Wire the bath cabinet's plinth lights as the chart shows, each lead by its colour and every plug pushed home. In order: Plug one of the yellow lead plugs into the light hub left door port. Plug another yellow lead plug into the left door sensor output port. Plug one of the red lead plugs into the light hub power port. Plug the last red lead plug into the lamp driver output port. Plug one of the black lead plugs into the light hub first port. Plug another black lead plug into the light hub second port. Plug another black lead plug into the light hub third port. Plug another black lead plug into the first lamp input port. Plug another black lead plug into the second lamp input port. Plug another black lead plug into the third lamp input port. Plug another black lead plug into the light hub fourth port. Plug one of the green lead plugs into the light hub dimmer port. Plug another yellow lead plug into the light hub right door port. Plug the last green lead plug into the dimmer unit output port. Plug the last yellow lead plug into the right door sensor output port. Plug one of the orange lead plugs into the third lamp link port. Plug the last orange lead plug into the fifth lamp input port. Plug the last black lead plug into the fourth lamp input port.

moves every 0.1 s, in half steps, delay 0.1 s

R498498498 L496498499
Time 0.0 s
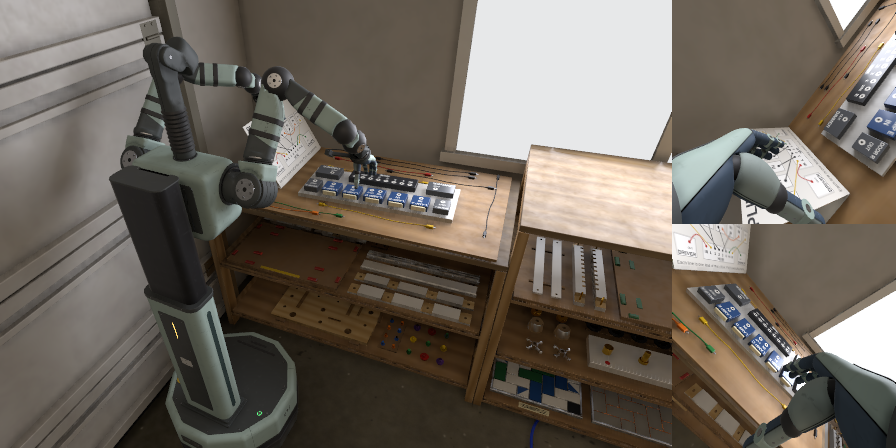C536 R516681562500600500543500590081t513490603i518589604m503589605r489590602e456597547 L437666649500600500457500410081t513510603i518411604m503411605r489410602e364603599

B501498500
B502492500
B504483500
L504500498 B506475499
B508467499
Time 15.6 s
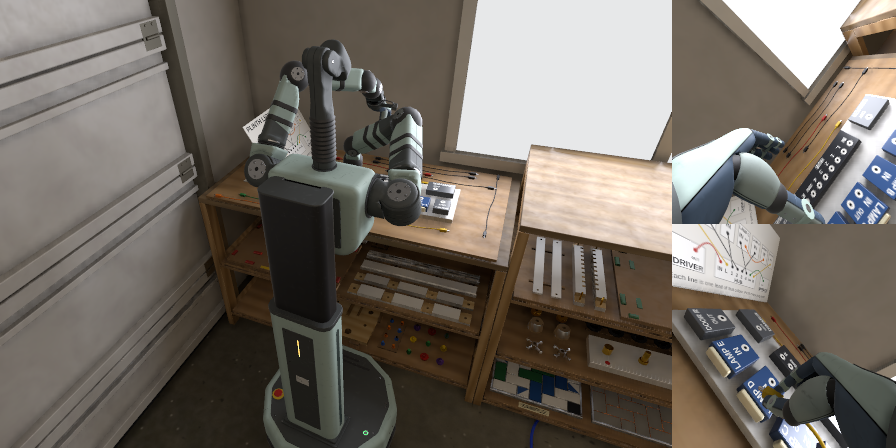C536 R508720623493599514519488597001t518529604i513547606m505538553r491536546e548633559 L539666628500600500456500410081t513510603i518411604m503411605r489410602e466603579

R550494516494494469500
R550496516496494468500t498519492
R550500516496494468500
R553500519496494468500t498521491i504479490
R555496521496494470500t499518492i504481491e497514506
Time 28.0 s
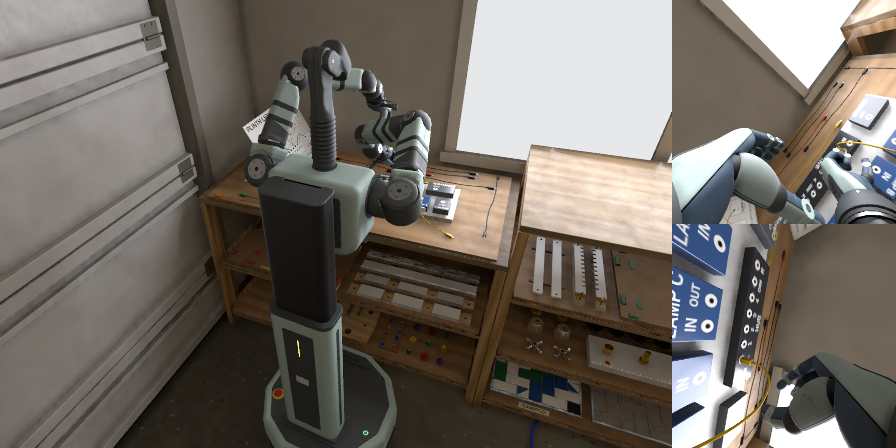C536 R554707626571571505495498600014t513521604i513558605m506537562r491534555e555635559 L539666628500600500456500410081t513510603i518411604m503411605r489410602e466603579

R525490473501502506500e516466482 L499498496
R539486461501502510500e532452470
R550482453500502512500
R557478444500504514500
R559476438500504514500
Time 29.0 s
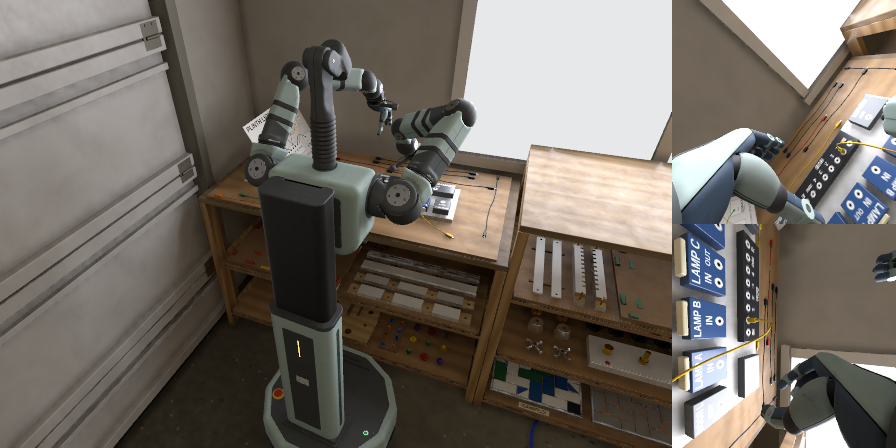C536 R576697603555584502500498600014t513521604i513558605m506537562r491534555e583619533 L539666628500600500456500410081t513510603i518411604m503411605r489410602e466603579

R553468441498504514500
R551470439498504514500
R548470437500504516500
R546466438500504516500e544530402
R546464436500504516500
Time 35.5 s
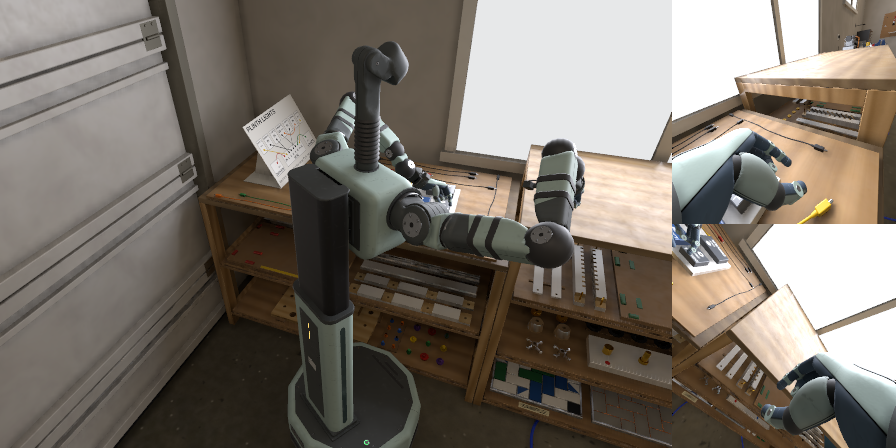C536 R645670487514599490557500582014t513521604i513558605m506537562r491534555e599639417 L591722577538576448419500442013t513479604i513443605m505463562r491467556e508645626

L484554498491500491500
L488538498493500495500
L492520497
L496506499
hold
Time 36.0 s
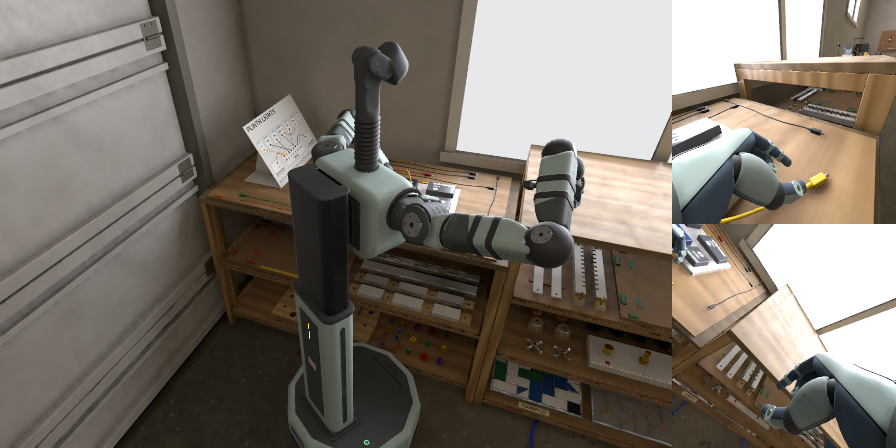C536 R645670487514599490557500582014t513521604i513558605m506537562r491534555e599639417 L588734576542570442419500441013t513479604i513443605m505463562r491466555e506660628

hold
hold
hold
L498496498
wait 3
L501504494500498498500t500498500i500502500
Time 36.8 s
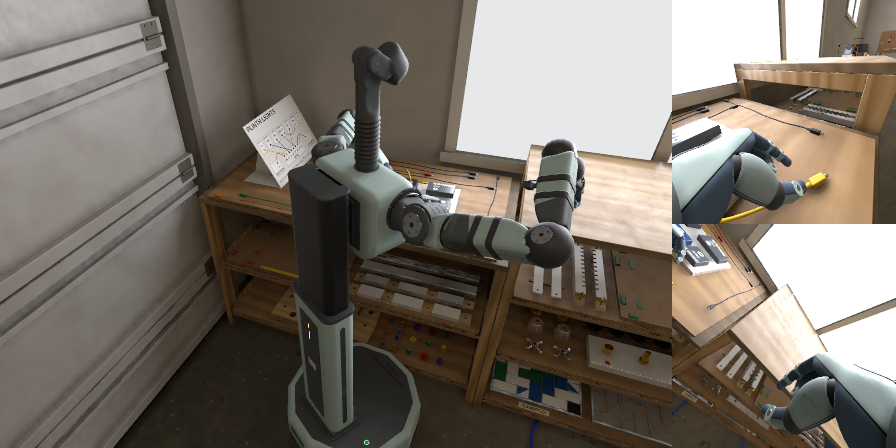C536 R645670487514599490557500582014t513521604i513558605m506537562r491534555e599639417 L588734576542570442419500441013t513479604i513443605m505463562r491466556e506660628

L507508489500496498500t500494499i501507499m500500499r500500499
L514514484500494500500t500499500i500501500m499500500r500501500
L516518482500492500500i500498500
L518524480500492500500m500500501
L516526480500492500500
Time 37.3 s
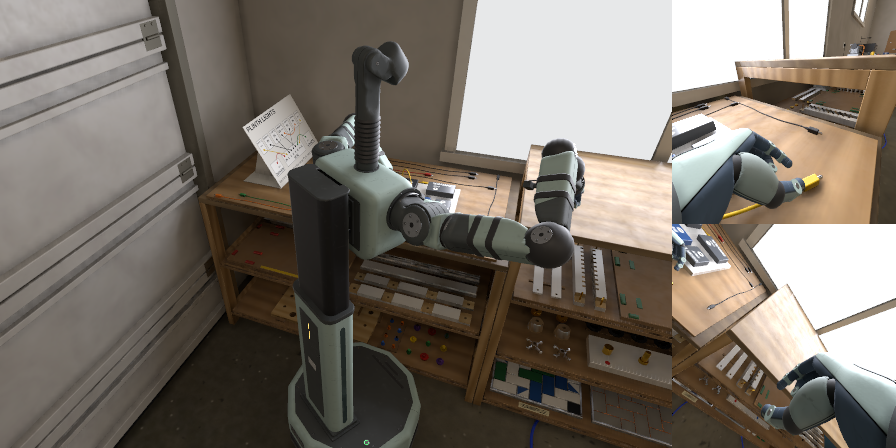C536 R645670487514599490557500582014t513521604i513558605m506537562r491534555e599639417 L591738572545570444422500438010t513476604i513445605m505463562r491467555e512663626

L512528482500494500500
L508530485
L507524489r500499500e509530493
L503518494
hold
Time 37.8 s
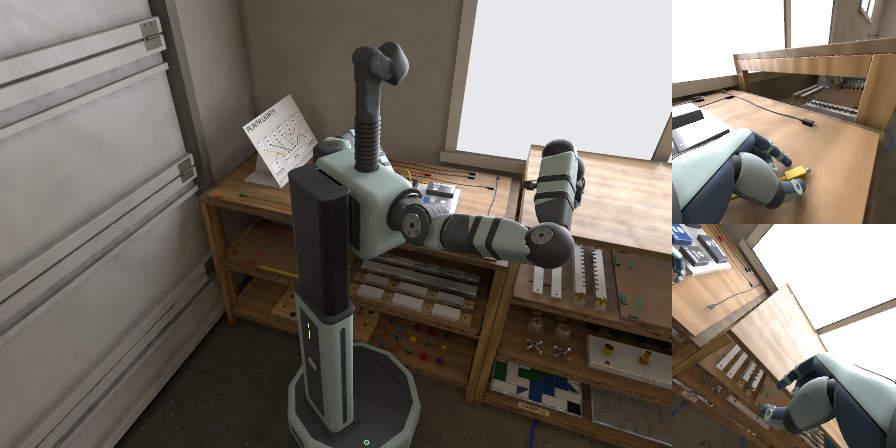C536 R645670487514599490557500582014t513521604i513558605m506537562r491534555e599639417 L595745568547570445424500435011t513477604i513444605m505463563r491466555e518671623

L496504501
hold
Lt498501500
L496504499500500500500t498499500i499500500
Lt499496500i500504500
L494506497
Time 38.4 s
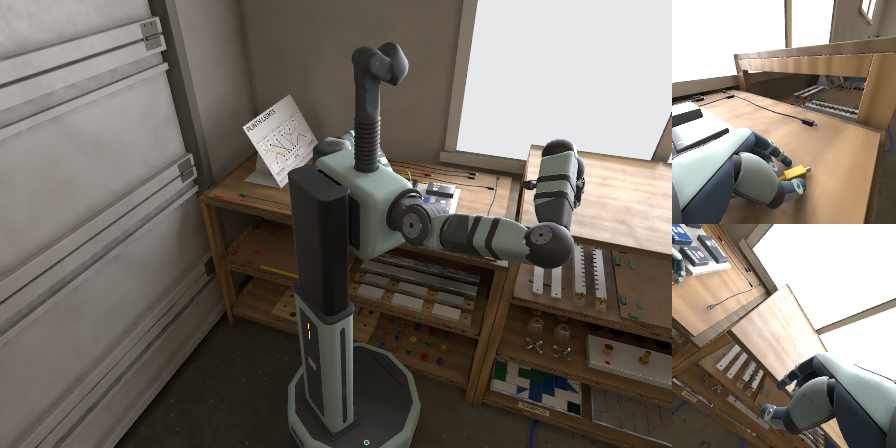C536 R645670487514599490557500582014t513521604i513558605m506537562r491534555e599639417 L595745568547569445424500435011t514477604i513444605m505463563r491466556e518672623

Lt499496500
Lt499496500i500505500
L496506499t499496500i500505500
Lt498496500i500506500
Lt498495500i500507500
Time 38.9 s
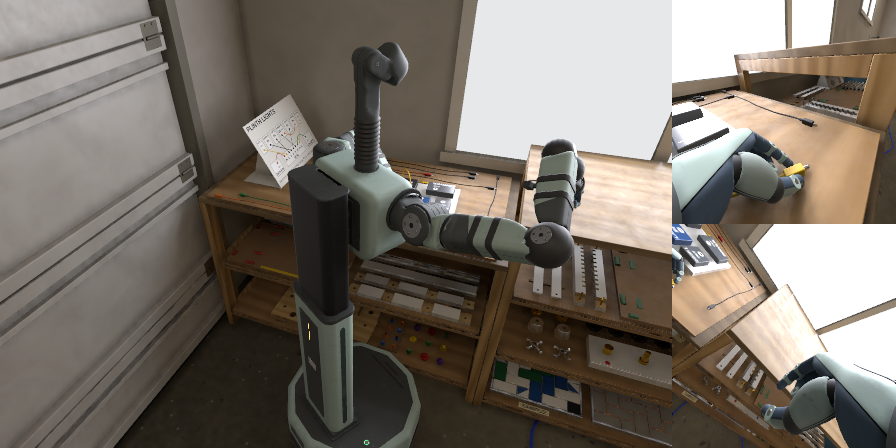C536 R645670487514599490557500582014t513521604i513558605m506537562r491534555e599639417 L595745568548569446424501435004t514472605i513448606m505463563r491466556e518672623

Li500507500
Lt499492497i501511496m500500499
Lt502477489i505525487m500500497r500500498
Lt504465479i508536476
Lt505462476i509536474m500500497r500500497
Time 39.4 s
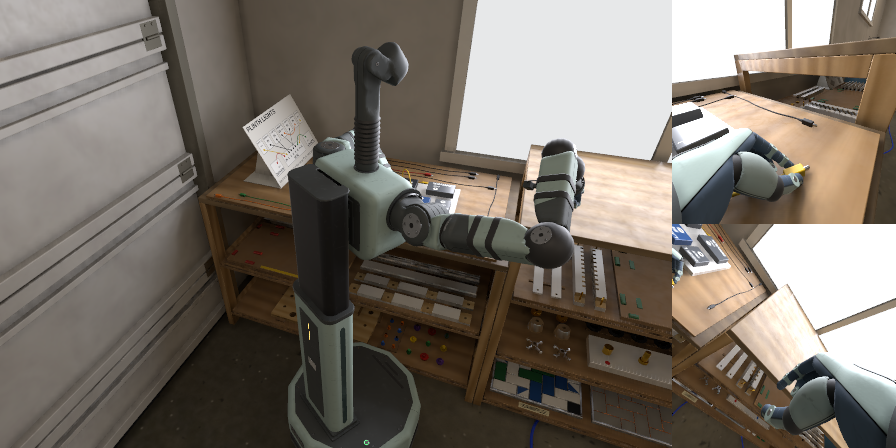C536 R645670487514599490557500582014t513521604i513558605m506537562r491534555e599639417 L595745568548569446424501435000t514470604i513452606m505463561r491466555e518672623

L494504499i509537474m500500497
L494490501505502505500r500500498
L495474505509502509500m500500497r500500498
L499454506515502510500t504466480i508535477r500500498
L501446508520504514500t502473486i506530483m500500497r500500498
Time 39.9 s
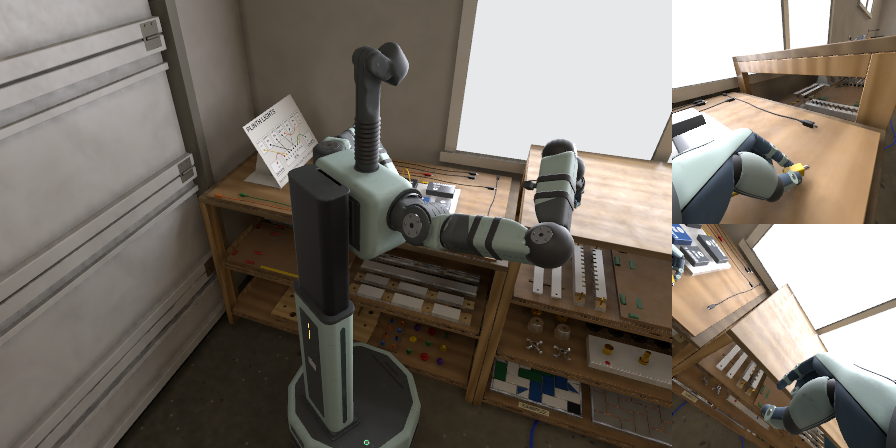C536 R645670487514599490557500582014t513521604i513558605m506537562r491534555e599639417 L595742569544573448424501435000t514469604i513451606m505463557r491466551e519668623

L502448512522504517500t501480491i504523489r500500498
L502456514525504519500t502477489i505525487m500500498r500499498
L502462516527504519500t503473486i505529484m500500498r500499498
L500468518527504519500t504469484i506532481m500499498r500499498
L501472520527502519500t505466480i508535477
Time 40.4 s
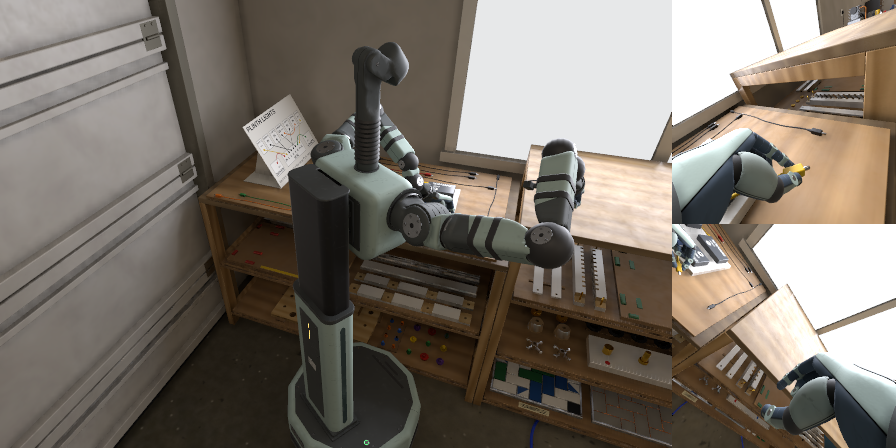C536 R645670487514599490557500582014t513521604i513558605m506537562r491534555e599639417 L595731573530589465421503439000t513469604i514451606m505463554r491465548e525649619

L503474520527502519500t505463477i508537474r500499499
L503476520525504519500
L504476518525504519500t505466480i508535477
L504480518526504517500t504472486i506529484m500500499r500499499
L504482518526504517500t503479491i504522489
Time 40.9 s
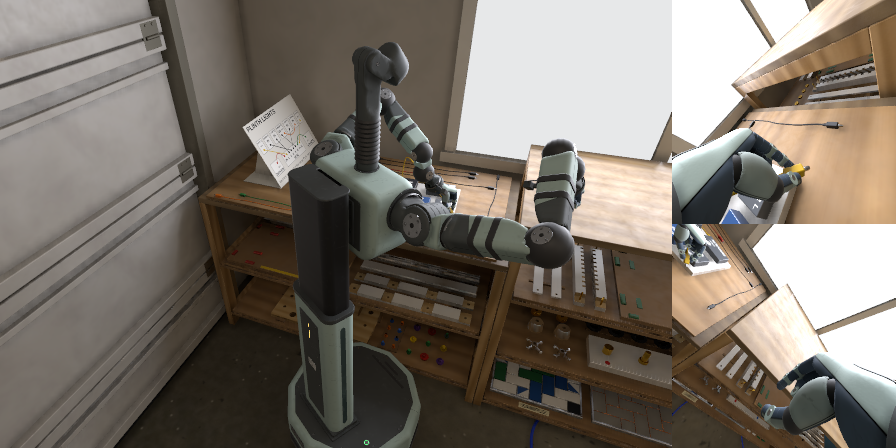C536 R645670487514599490557500582014t513521604i513558605m506537562r491534555e599639417 L596724579513599488418504442000t513469604i513451606m505462552r491464547e535633607

L503484522527502519500t503482493i504519491
L501484524525502519500e524484467
L501488526524504517500i504519492
L501492526524504517500
L502496528526504517500
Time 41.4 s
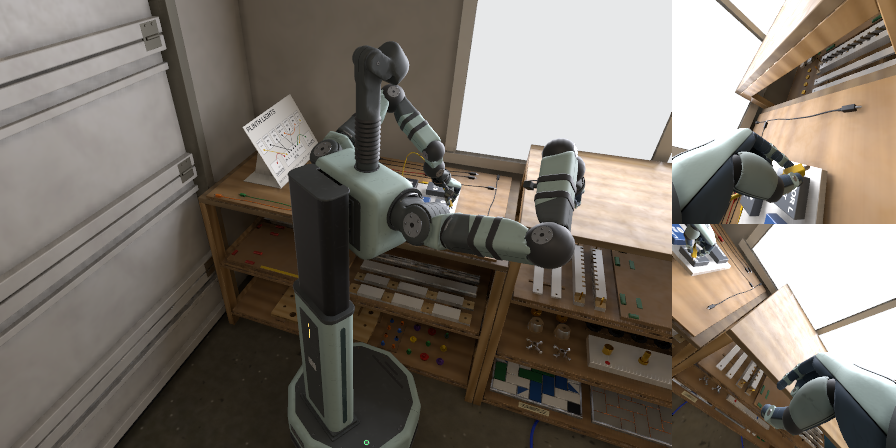C536 R645670487514599490557500582014t513521604i513558605m506537562r491534555e599638417 L597721585498600510416503445001t514470604i513451605m505462552r491463546e540628599

L504498530527504519500
L503500536525504519500
L502500544524504517500
L498504551526504517500
L495508553526504517500
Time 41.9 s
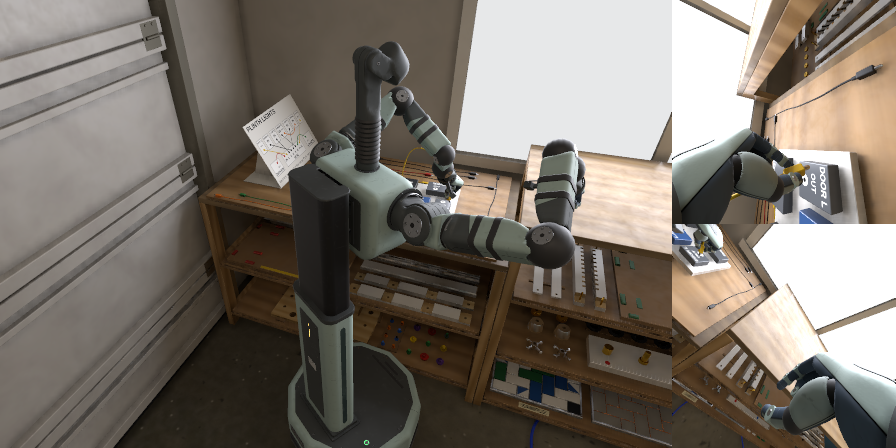C536 R645670487514599490557500582014t513521604i513558605m506537562r491534555e599639417 L598721596482593533414502449001t514470604i513451606m505462552r491463546e546628591

L496510549524502517500t502479491i504521490m500500501r500501501
L497508543524502517500t502481493i504519492
L498508531524504515500
L498512518520504514500
L497522506513502508500t502481492
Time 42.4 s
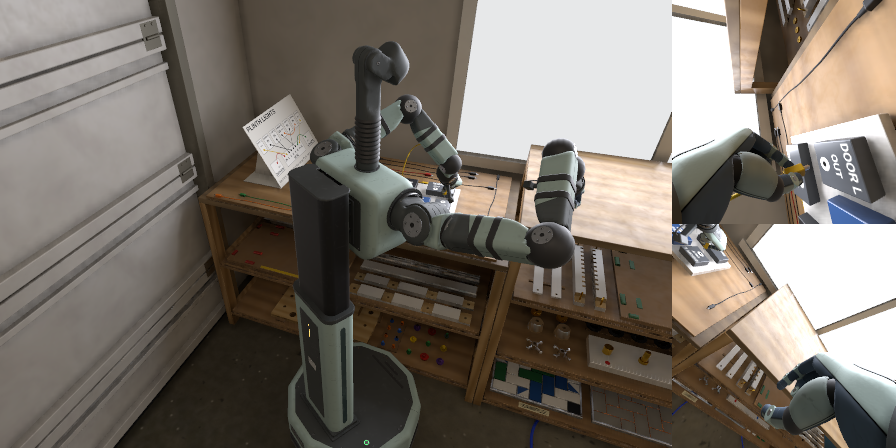C536 R645670487514599490557500582014t513521604i513558605m506537562r491534555e599639417 L598723607470579553412499452001t514470604i513451606m506462553r491464547e551632585

L496530501
L496522499
hold
hold
hold
hold
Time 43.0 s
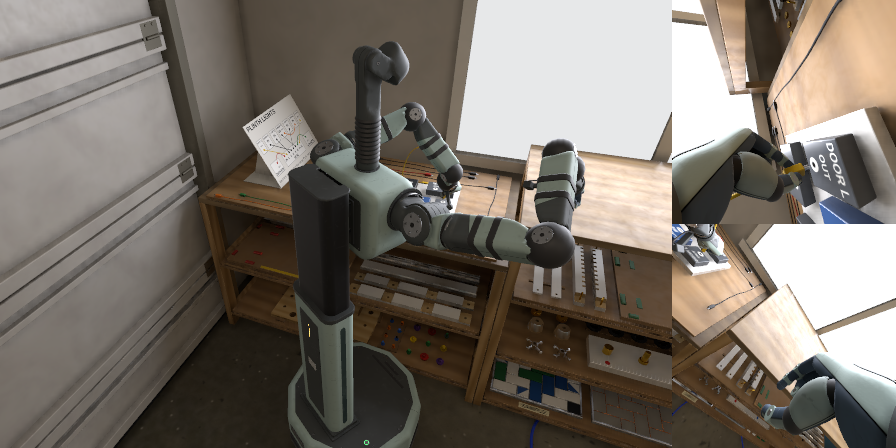C536 R645670487514599490557500582014t513521604i513558605m506537562r491534555e599638417 L597728608468576557412499452000t514469604i513451606m506462553r491464547e555638582

L498500500502500500500
L500502500504500501500
L500504498504500501500
L498506498504500501500
L496508499504500501500
L496508499
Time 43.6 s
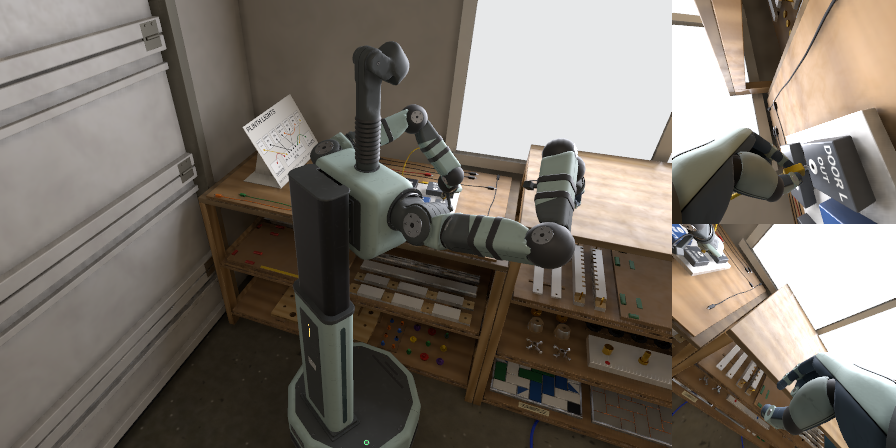C536 R645670487514599490557500582014t513521604i513558605m506537562r491534555e599639417 L598729608468574559412500452000t514469604i513451606m506462553r491464547e556639580

L496508501
hold
Lt502479491i504522490
Lt503476489i505525488
Lt504472486i506529485
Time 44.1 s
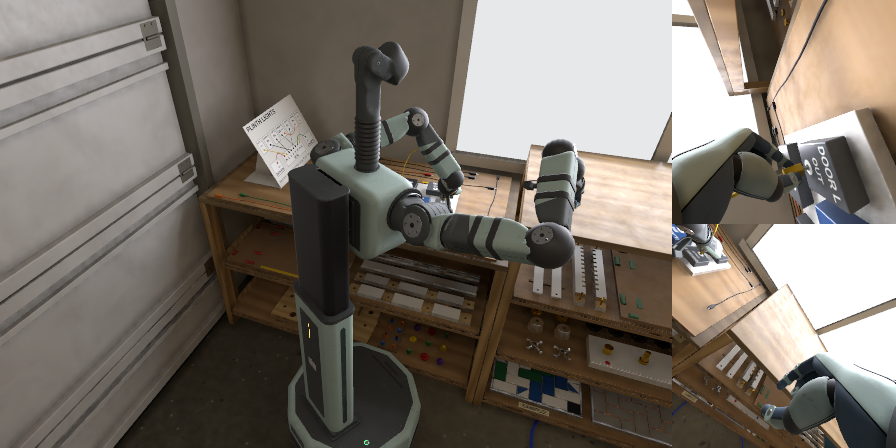C536 R645670487514599490557500582014t513521604i513558605m506537562r491534555e599638417 L598730607467573560412500452000t513469604i513451606m506462553r491464547e557641579

Lt505469483i507532481
hold
Lt505467482i507533480
Lt506463477i509537475
L496502501500500498500
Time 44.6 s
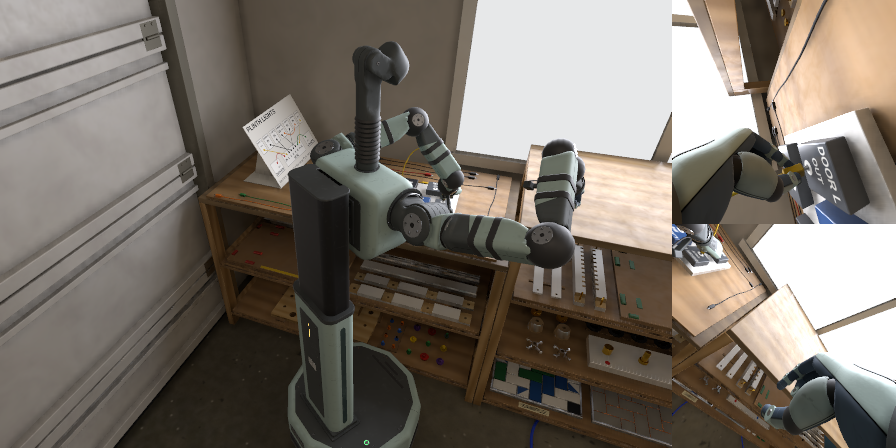C536 R645670487514599490557500582014t513521604i513558605m506537562r491534555e599638417 L598730607467573560412500452000t513469604i513451606m506462553r491464547e557641579

hold
L496504499502500498500i509537474e502512504
L496506499502500498500
L496506501
L494506501500500498500
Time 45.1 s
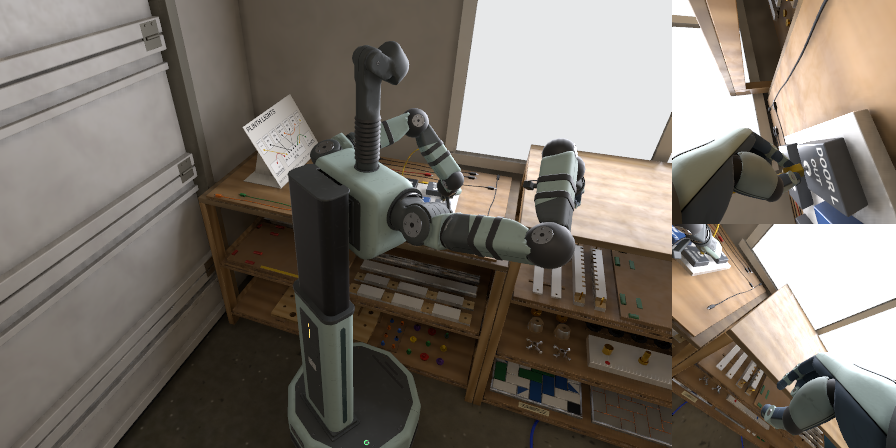C536 R645670487514599490557500582014t513521604i513558605m506537562r491534555e599638417 L598730607469573561412502452000t513468604i513451606m506462553r491464547e557642580

L494508499501500496500
L494510499
L494512499500500498500
L494514501
L494518499
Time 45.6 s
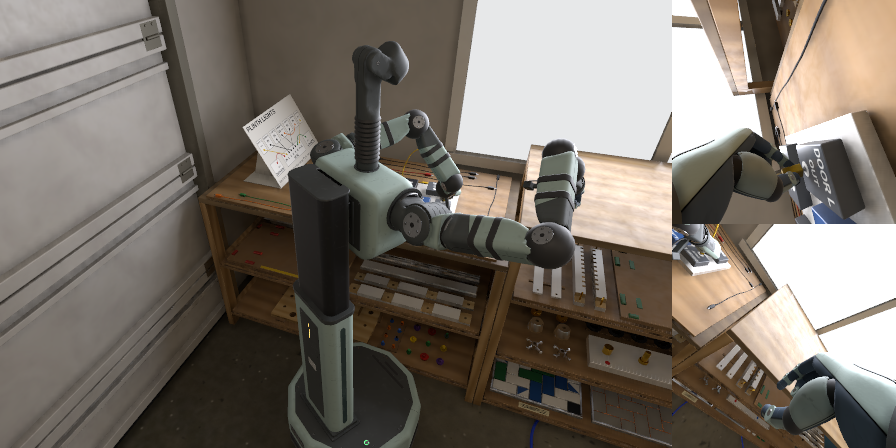C536 R645670487514599490557500582014t513521604i513558605m506537562r491534555e599638417 L597731607471573562412505452000t511468604i513451606m506462553r491464547e557643579

L492518499
Lt510465478
Lt508465478i509540473
hold
hold
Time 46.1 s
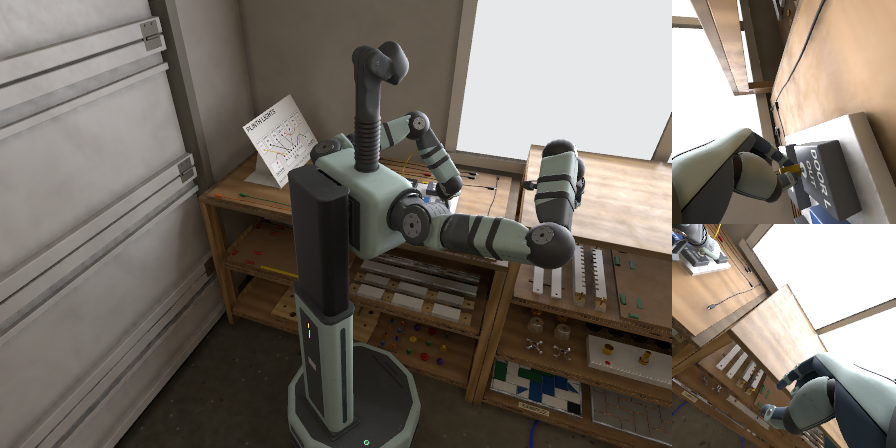C536 R645670487514599490557500582014t513521604i513558605m506537562r491534555e599638417 L597732607471573562412506452000t509466603i513450606m506462553r491464547e558644579

hold
hold
hold
hold
L492512501498500500500
L492512499500500500500
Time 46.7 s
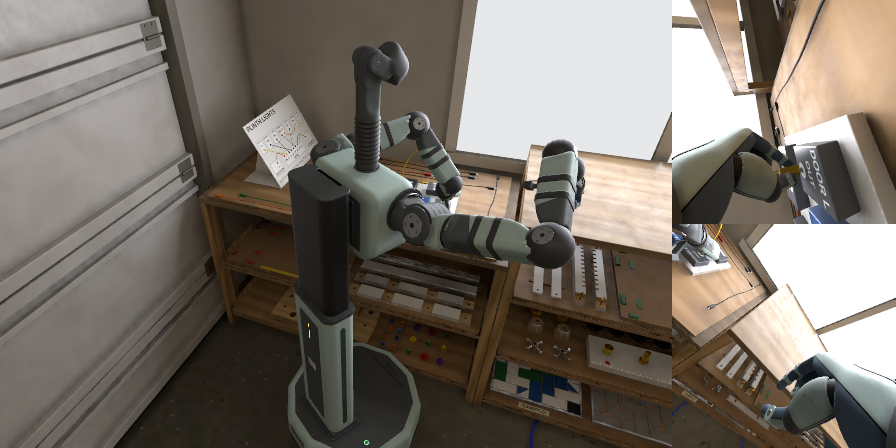C536 R645670487514599490557500582014t513521604i513558605m506537562r491534555e599638417 L597732607472573562412506452000t508466603i513450606m506462553r491464547e558644579

L492512499500500500500
L490512499500500498500
L490512499
L490512499
L490512499498500500500
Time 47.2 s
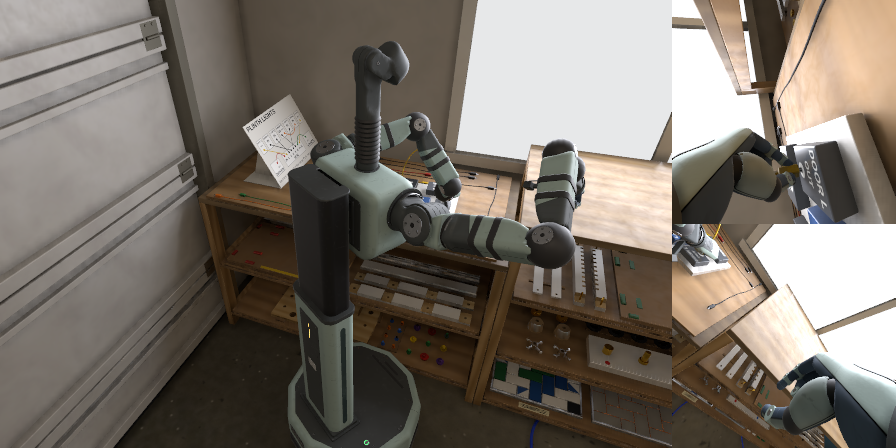C536 R645670487514599490557500582014t513521604i513558605m506537562r491534555e599638417 L597732606473573563412509453000t507465602i513448606m506462553r491464547e558644578

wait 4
L490512499
L490510499
L490510499
hold
L488512500
hold
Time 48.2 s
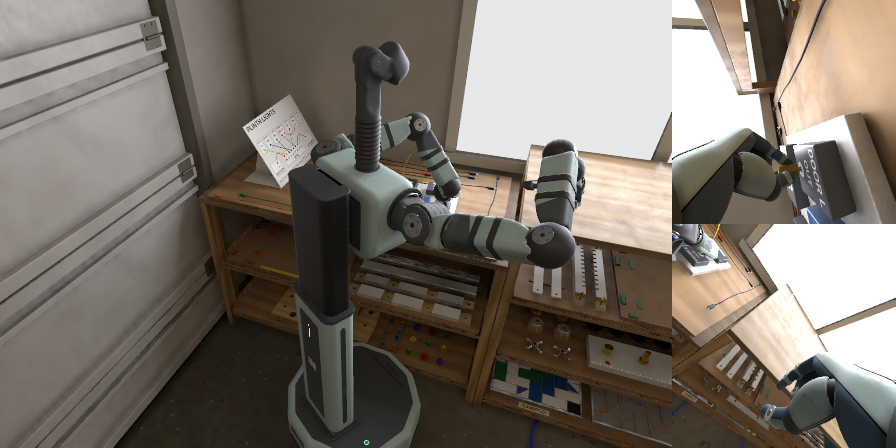C536 R645670487514599490557500582014t513521604i513558605m506537562r491534555e599638417 L597732606474573563412510453000t507463602i513447606m506462553r491464547e558644578

hold
L490510501
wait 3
L488510504
hold
L488510504
hold
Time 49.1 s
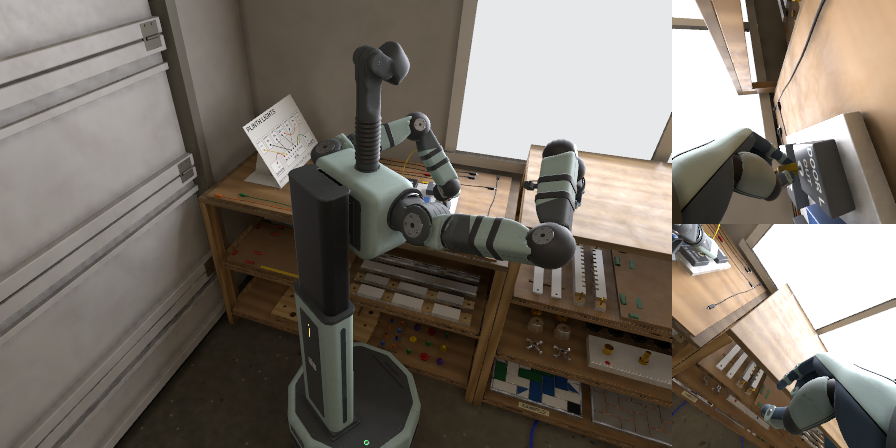C536 R645670487514599490557500582014t513521604i513558605m506537562r491534555e599638417 L597732606474573563412510453000t507463602i513446606m506462553r491464547e558644578

L487512506
hold
L487512506
hold
hold
L486514504
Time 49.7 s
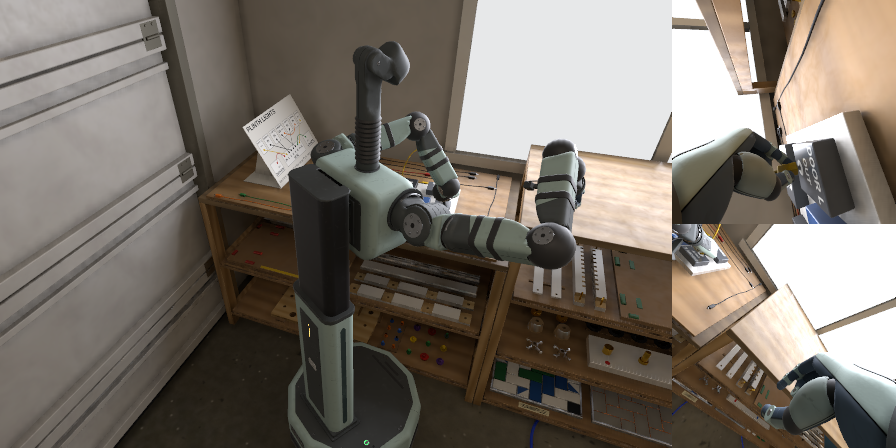C536 R645670487514599490557500582014t513521604i513558605m506537562r491534555e599638417 L596732607475573563412510453000t507462601i513446607m506462553r491464547e558644579

hold
L486516504
L486516504t510471481
hold
L487516506
hold
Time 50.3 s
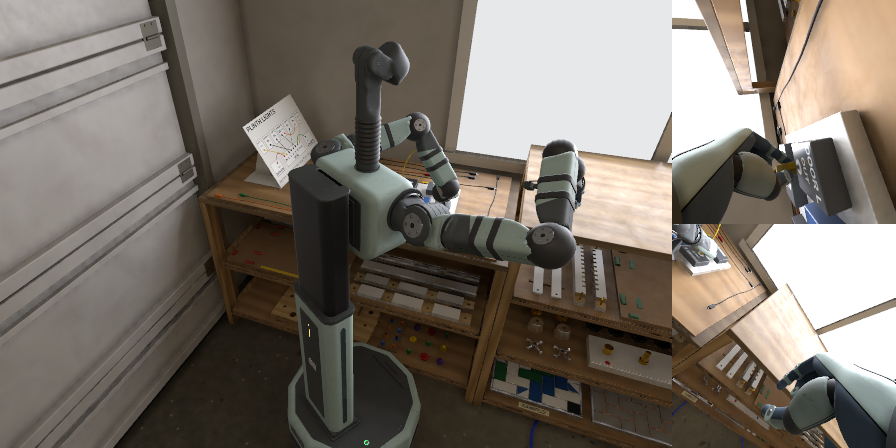C536 R645670487514599490557500582014t513521604i513558605m506537562r491534555e599638417 L596733606475573564412510453000t507461601i513445607m506462553r491464547e558645578

hold
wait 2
L491512505
L493510507
L497508508
L499504508
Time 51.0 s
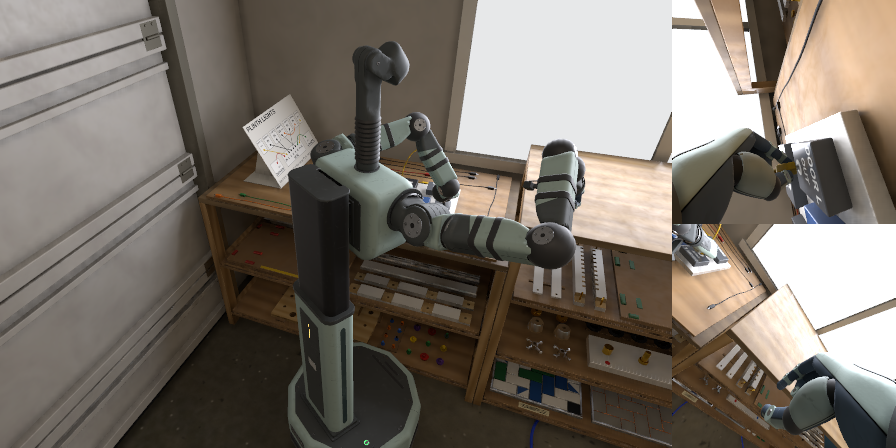C536 R645670487514599490557500582014t513521604i513558605m506537562r491534555e599638417 L596733607474573563412510453000t507461601i513445607m506462553r491464547e558645578

L501504510
L503502510
L505500509
L507498507
hold
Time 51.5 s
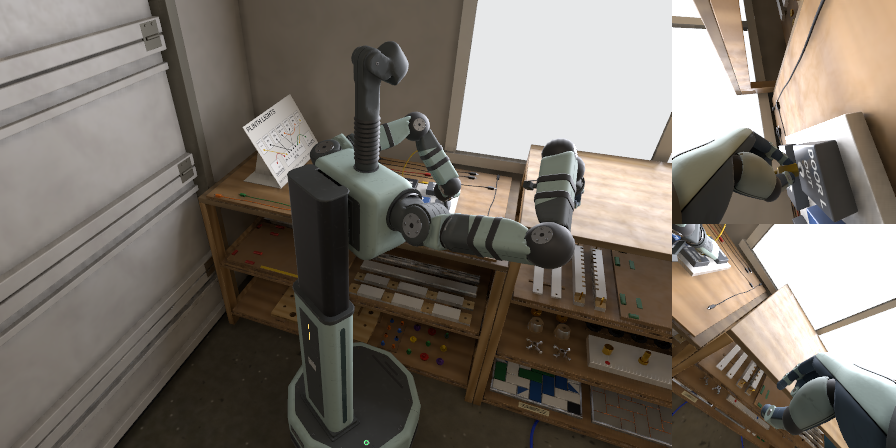C536 R645670487514599490557500582014t513521604i513558605m506537562r491534555e599638418 L597732607473573563412508452000t507464602i514448606m506462553r491464547e558644578

hold
hold
hold
hold
hold
Lt510470482i508537476m500500501
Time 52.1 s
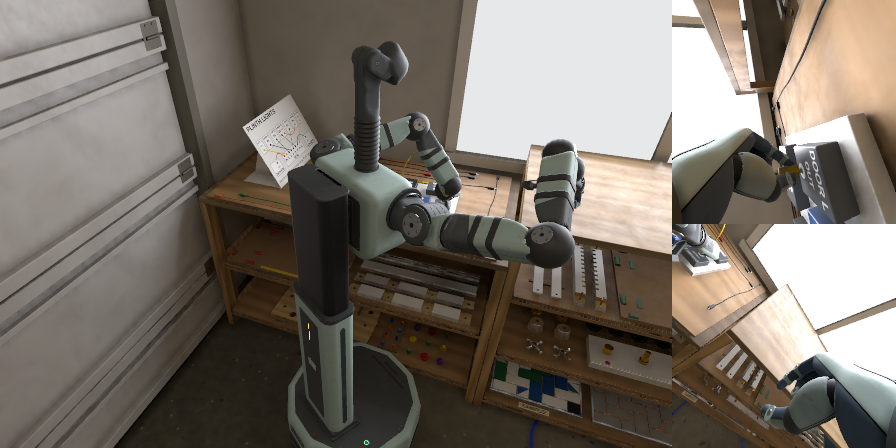C536 R645670487514599490557500582014t513521604i513558605m506537562r491534555e599638417 L597732607473573562413508452000t507465602i514449606m506462553r491464547e558644578

Lt508484493i504523489m500501504r500501503
Lt506503501i500504498m500501507r500501504
Lt506509502i499496500m500501507r500503506
Lt506507501i499494500r500502506
Lt505505500i499493500m500501503r500501505
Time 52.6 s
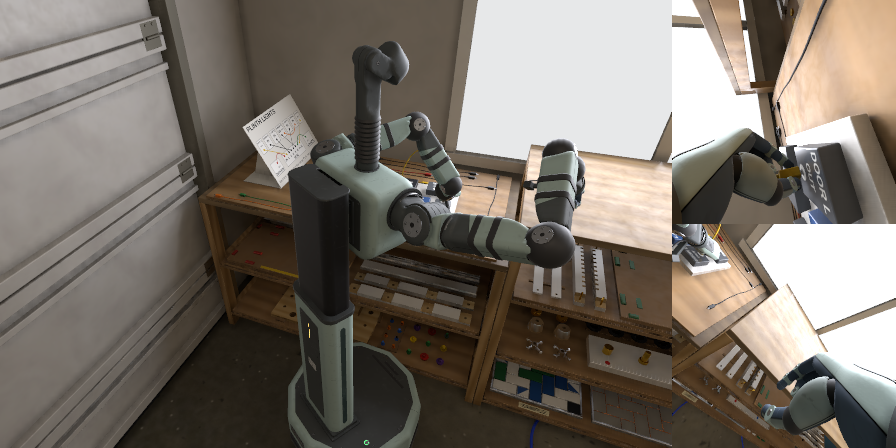C536 R645670487514599490557500582014t513521604i513558605m506537562r491534555e599638417 L598732608473573563412508452005t510474604i513450605m506463560r491466552e558644578

Lt504503500i500497500m500500502
Lt501500500r500499501
Lt499499500i500501500
hold
L498496502502500498500
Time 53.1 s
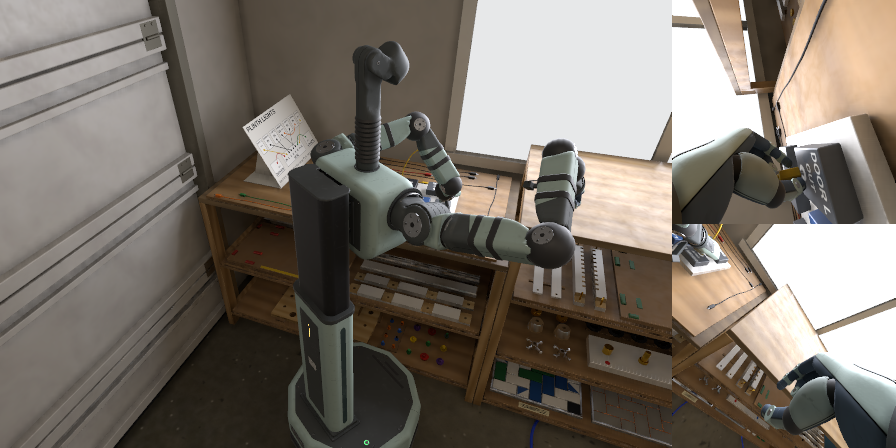C536 R645670487514599490557500582014t513521604i513558605m506537562r491534555e599638417 L598732607473573563412508452009t513476604i513446605m506463562r491466555e558644578

L498492502503500496500
R496498501 L496490502503500494500
L494490503505500491500
L494490503505500491500
L496490501505500491500
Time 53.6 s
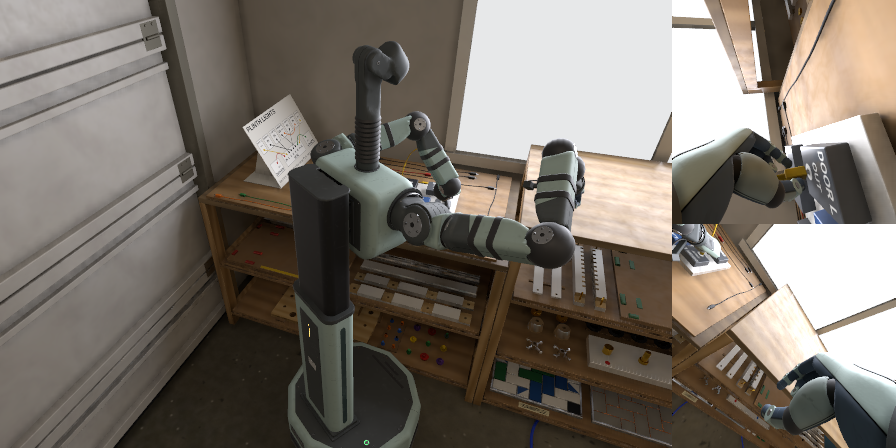C536 R645670487514599490557500582014t513521604i513558605m506537562r491534555e599638417 L598730608477572565413515453009t513476604i513446605m506463562r491466556e558644578

L496490502503500494500e502496488
hold
L498498500
hold
hold
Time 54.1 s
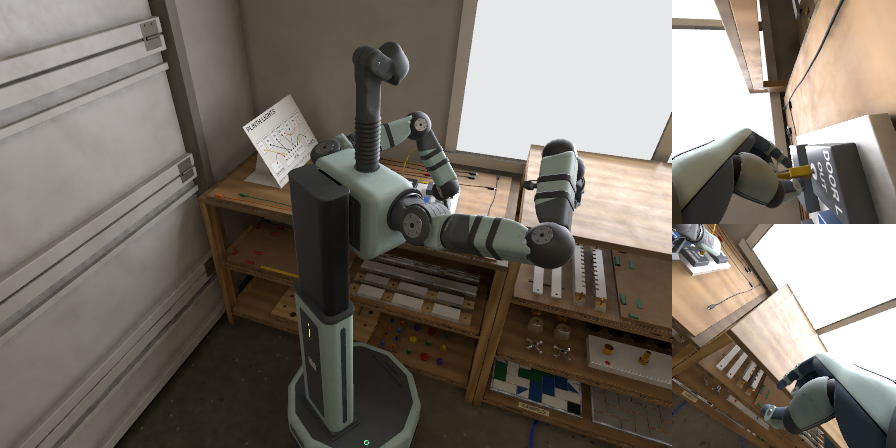C536 R645670487514599490557500582014t513521604i513558605m506537562r491534555e599638417 L598729608480572566413518453009t513476604i513446605m506463562r491466556e558643576

Lt500499500
hold
L496500501t499498500
hold
L496500501
L496500501
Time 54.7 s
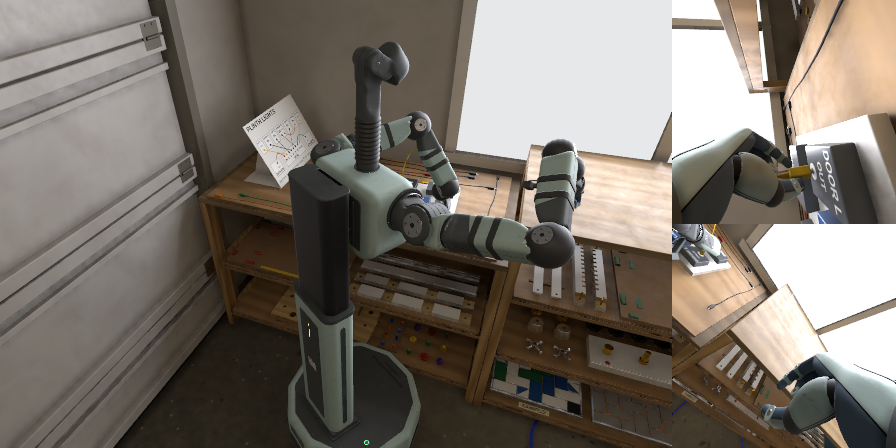C536 R645670487514599490557500582014t513521604i513558605m506537562r491534555e599638417 L598729608480572566413518453008t512476605i513446605m506463562r491466556e558643576

hold
Lt500499500
Lt501499500
hold
L496500499
L496500497
L496500497r501500500
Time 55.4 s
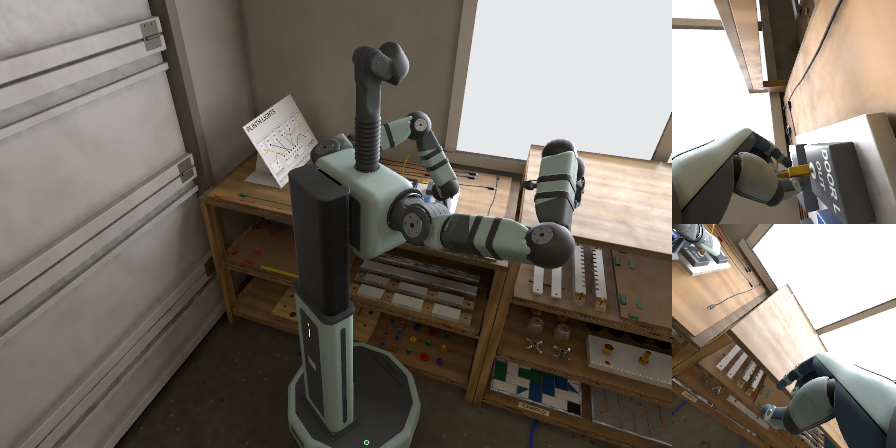C536 R645670487514599490557500582014t513521604i513558605m506537562r491534555e599638417 L598729608480572566413518453008t513475605i513446605m506463562r491466556e558643576

Lt500501500
hold
hold
Lt500498500i500501500r499500500
Lt500495500i500504500
Lt500495500i500504500
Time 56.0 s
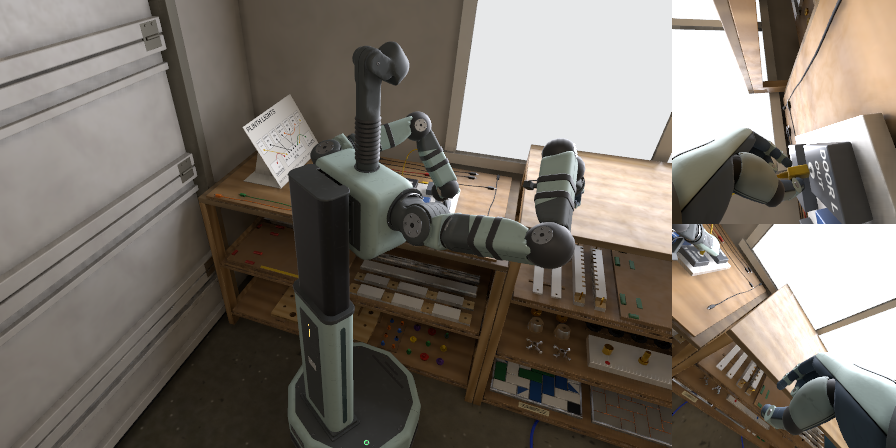C536 R645670487514599490557500582014t513521604i513558605m506537562r491534555e599638417 L598730608480572566413518453008t513475605i513446605m506463562r492466556e558643576

Li501505500
Lt500500499i501505500
Lt500498499i500501500
Lt502482494i503515494m500500499r500500499
Lt504468485i506528484m500500497r500500497
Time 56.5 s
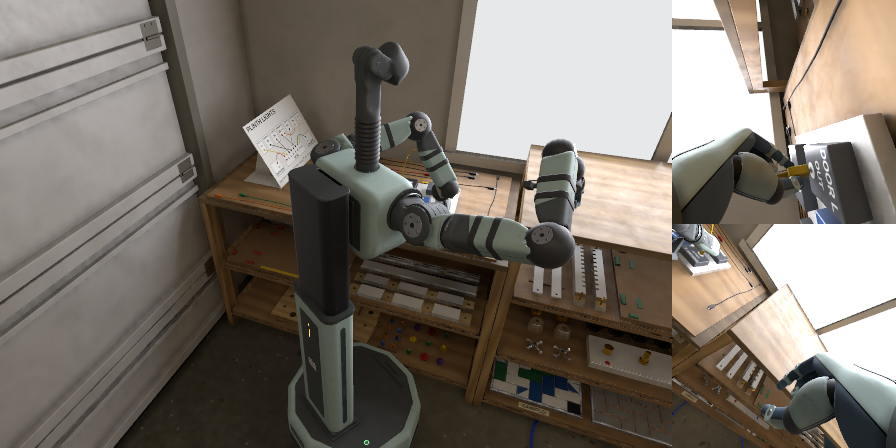C536 R645670487514599490557500582014t513521604i513558605m506537562r491534555e599638417 L598729608480572566413518453004t512474605i513451606m506463562r491466556e558643576

Lt506460476i508535475
Lm500500497
Lt507462477m500500497r500500498
Li508534476r500500498
Lt508462477m500500497r500500498
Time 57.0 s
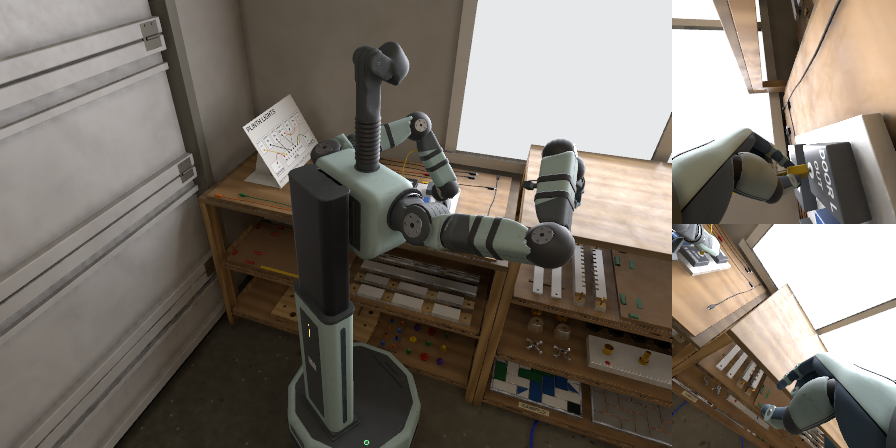C536 R645670487514599490557500582014t513521604i513558605m506537562r491534555e599638417 L598730608480572566413518453000t511470604i514453605m506463558r491466552e558643576

hold
Li508535476m500500498r500500498
Lt507461476m500500498
hold
Lm500500498r500499498
